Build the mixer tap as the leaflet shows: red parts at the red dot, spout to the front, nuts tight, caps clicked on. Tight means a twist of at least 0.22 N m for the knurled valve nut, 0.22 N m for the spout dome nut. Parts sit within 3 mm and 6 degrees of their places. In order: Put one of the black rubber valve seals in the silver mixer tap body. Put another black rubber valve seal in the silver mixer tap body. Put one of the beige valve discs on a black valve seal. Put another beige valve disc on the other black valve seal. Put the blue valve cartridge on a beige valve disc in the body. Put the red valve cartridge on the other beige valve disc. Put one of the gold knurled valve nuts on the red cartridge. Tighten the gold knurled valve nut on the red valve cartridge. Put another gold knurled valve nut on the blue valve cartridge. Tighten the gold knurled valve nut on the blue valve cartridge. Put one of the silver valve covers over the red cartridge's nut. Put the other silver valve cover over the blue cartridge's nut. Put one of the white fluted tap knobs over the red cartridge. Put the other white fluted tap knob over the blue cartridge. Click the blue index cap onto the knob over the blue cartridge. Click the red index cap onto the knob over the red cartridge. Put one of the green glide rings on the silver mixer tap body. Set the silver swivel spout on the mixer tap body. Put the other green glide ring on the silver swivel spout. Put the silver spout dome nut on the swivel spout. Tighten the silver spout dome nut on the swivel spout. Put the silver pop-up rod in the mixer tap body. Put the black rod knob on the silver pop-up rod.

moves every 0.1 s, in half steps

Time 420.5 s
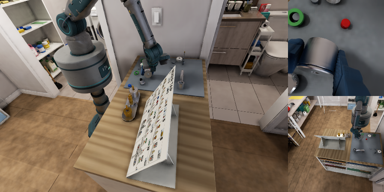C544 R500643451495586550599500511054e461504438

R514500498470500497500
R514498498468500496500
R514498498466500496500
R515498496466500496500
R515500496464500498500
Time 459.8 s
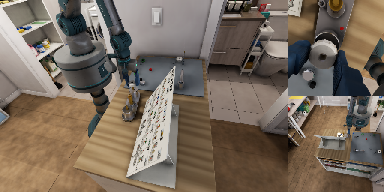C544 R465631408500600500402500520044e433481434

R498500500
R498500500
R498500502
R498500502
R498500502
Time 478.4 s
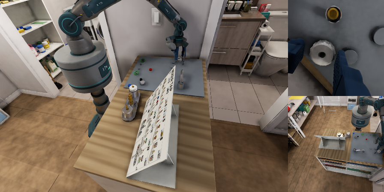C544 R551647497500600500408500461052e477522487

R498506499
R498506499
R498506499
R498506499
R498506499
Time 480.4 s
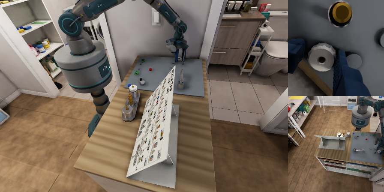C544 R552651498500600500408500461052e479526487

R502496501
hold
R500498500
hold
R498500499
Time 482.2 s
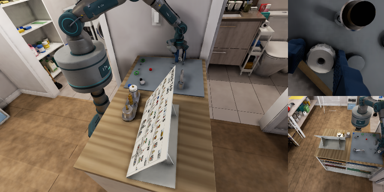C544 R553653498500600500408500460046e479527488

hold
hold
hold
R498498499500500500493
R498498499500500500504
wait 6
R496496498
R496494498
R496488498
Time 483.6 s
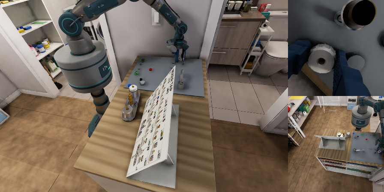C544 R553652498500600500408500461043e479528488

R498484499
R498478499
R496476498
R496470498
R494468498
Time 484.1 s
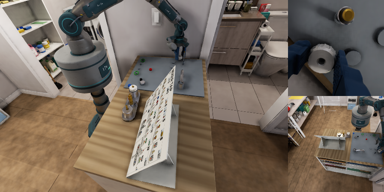C544 R553647498500600500408500461043e478524488

R488464497
R481466494
R471468492
R459476489
R449480487
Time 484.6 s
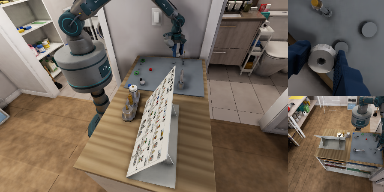C544 R547640497500600500408500461043e474514487

R445480485
R444482483
R443482480
R446484473
R449486467
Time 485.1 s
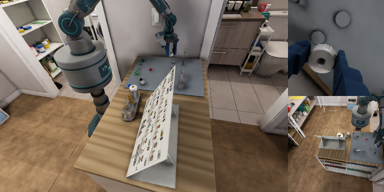C544 R532636491500600500408500461043e467503484

R451490462
R453490458
R456490455500504500500
R456490455499510502500
R457490456499512502500
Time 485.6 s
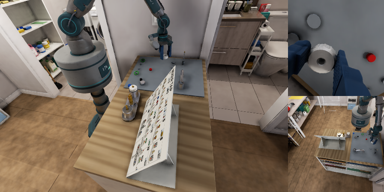C544 R521634480500600500406500465043e462495478

R456492457500512500500
R456492456500514500500
R453490457500514500500
R455490457500512500500
R456492457498512501500
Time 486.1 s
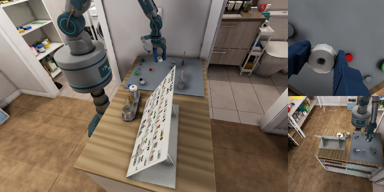C544 R510633470500600501403501475043e457489472

R457492458498514501500
R457492457500514500500
R455492458500514500500
R455492457500514500500
R456490457500514500500
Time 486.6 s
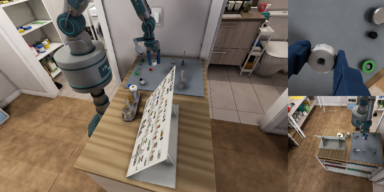C544 R498631458501600500401501489043e452484465

R455490456500512502500
R454492457498512502500
R455492456498514500500
R456492458500514500500
R457490457500514500500
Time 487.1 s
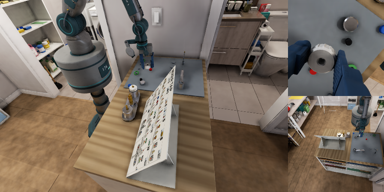C544 R487630446500600501400500501043e446480458

R456492458498512500500
R455492457498512500500
R456492456500514502500
R457492457500514502500
R458492456498514500500
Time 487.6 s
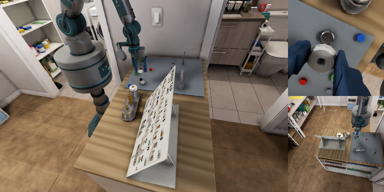C544 R476628435500600501401500513043e440478451

R460492454498512500500
R468494450500510500500
R477496447500508500500
R483498444
R487496444
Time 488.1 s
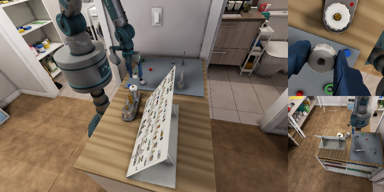C544 R469628421500600501402500520043e435477443

R488496443
R486498444
R486498444
R486498444
R486496444
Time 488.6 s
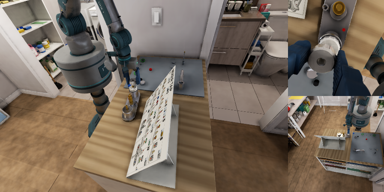C544 R466628405500600501402500520043e432479435

R486496444
R486496444498500500500
R487498446
R488498449
R488498453
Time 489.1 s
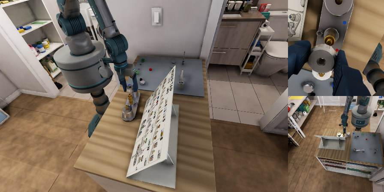C544 R463628392500600501402500520043e429482427

R490498459
R490500463
R491500467
R492500471
R493500475
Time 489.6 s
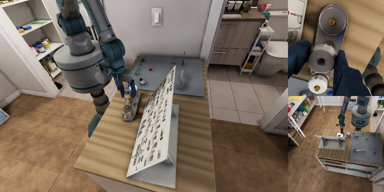C544 R461628381500600500402500520043e427484422

R494502479
R497502484
R498500488
R497498495
R498498498
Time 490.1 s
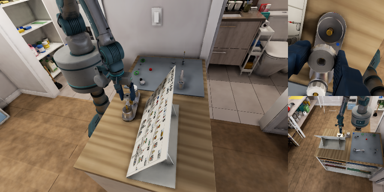C544 R460629377500600500402500520043e427486419

R498496500
hold
hold
R498498502
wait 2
R499498504
R499498506
hold
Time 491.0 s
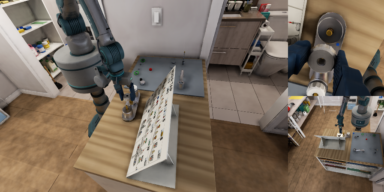C544 R460629377500600500402500520043e427486419

hold
hold
R498496500
R497496496
R496496493
R496498491
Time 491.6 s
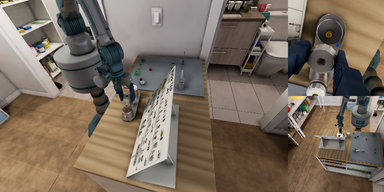C544 R460629376500600500402500520043e427486419

R496498491
R496498493
R498496492
R498498490
R496498491
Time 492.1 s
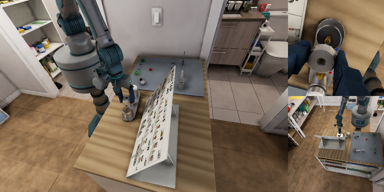C544 R460630373500600500402500520043e427487417

R494500491
R496500491
R496500491
R498498490
R496500493
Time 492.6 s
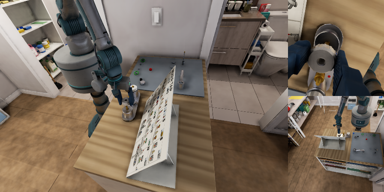C544 R459630370500600500402500520043e426488415

R496500493
R496500493
R496498493
R497500496
R498500498
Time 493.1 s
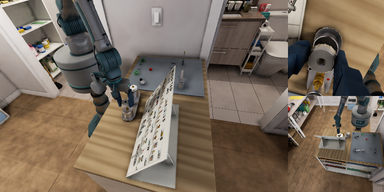C544 R459631368500600500402500520043e426489414

hold
R498498502
R498500502
hold
R498500502
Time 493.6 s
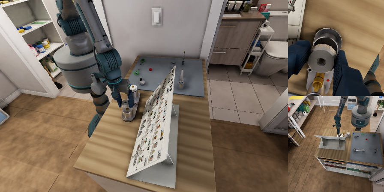C544 R459632367500600500402500520043e426490413

R498500502
R498500502
R500500502
R498500502
R498502502
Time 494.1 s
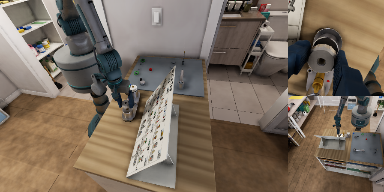C544 R459633367500600500402500520043e427490413

R498502502
R498502502
R498502502
R498504502
R498506502
